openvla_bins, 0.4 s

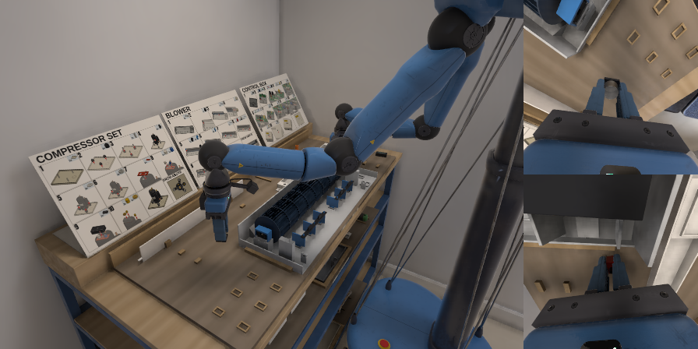R 351 -65 1473, 2 89 46, -93 -15 33, 13. L -108 154 871, 2 89 46, -8 46 -88, 25. Base. Camera 666, -2 -89 -46

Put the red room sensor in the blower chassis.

129 113 122 128 128 128 0 128 128 128 128 128 128 0 128 128 128
